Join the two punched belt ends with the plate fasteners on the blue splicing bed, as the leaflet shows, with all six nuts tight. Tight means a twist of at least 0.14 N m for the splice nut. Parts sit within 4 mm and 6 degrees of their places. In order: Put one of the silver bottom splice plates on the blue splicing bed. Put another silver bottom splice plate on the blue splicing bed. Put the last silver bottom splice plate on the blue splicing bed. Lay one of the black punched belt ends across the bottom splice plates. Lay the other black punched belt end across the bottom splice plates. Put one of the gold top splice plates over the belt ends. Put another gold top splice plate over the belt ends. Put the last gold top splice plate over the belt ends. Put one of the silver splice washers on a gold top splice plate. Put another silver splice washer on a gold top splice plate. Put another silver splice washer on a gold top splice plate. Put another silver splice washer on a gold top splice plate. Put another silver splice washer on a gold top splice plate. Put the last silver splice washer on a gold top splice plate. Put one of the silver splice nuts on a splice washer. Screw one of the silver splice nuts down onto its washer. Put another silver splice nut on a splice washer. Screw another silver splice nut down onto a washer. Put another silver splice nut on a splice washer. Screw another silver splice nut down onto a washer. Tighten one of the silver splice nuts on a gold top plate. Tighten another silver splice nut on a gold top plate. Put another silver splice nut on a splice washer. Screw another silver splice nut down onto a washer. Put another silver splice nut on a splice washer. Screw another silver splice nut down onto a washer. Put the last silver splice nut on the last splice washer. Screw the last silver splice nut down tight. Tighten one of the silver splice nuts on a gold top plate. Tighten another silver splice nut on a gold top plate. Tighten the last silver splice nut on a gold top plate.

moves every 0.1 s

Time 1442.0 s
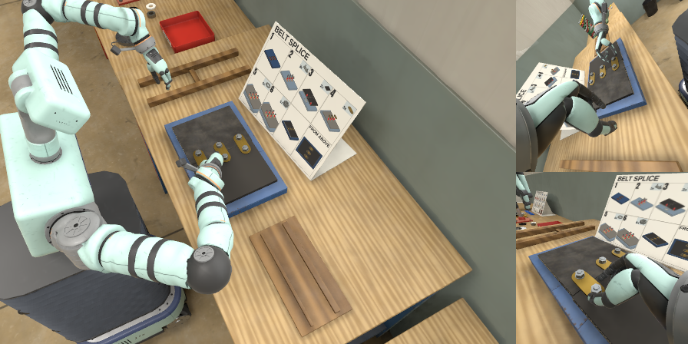C556 R460744419452577542565500576017t513519605i513560605m506537562e476684315 L425722481500600500421501562017t513481604i513440605m505463562e336678511

R498501499
R498501499
R499501499
R499501499
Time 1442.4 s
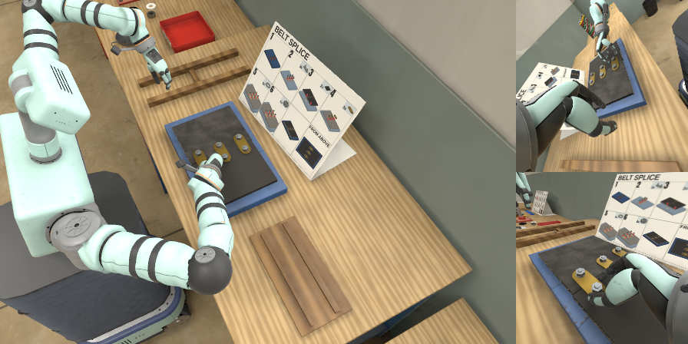C556 R460744419452577542565500576017t513519605i513560605m506537562e476685315 L425722481500600500421501562017t513481604i513440605m505463562e336678511

R499501499
hold
R499499499
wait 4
R500499500
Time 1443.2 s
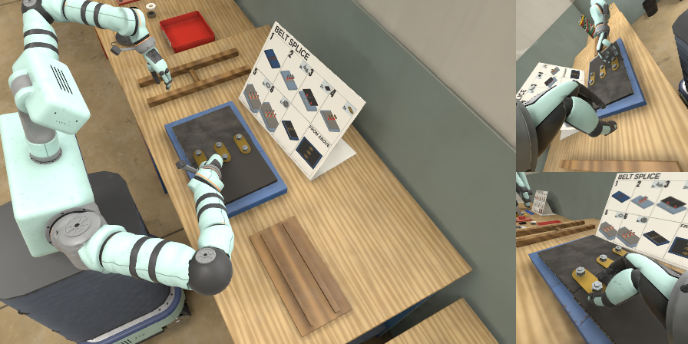C556 R460745419452577542565500576017t513519605i513560605m506537562e476686315 L425722481500600500421501562017t513481604i513440605m505463562e336678511

hold
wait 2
Rt500506500i500495500
hold
R499499499i500495500
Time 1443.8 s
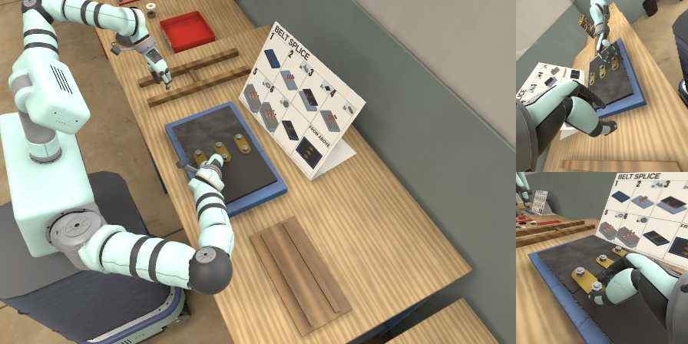C556 R460745419452577542565500576012t513523605i513557606m506537562e476686315 L425722481500600500421501562017t513481604i513440605m505464562e336678511

Rt500505500i500499500
Rt500505499i500494499
Rt501514496i502485496m500500498
Rt502523491i504476491m500500497
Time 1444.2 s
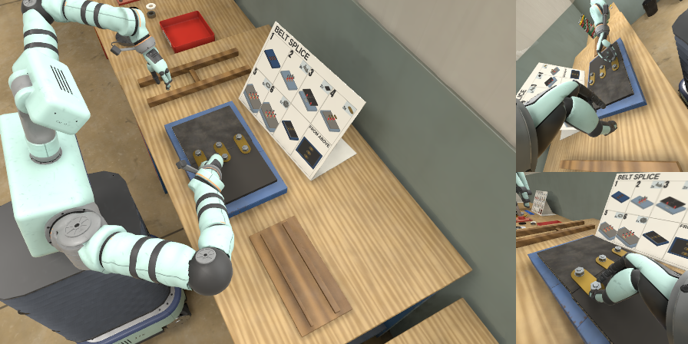C556 R460745419452577542566500576008t513525605i513553605m506537562e476685315 L425722480500600500421501562017t513481604i513440605m505464562e336678511

Rt503525490i504477490
Rt502522491i503478490m500500497
Rm500500497
hold
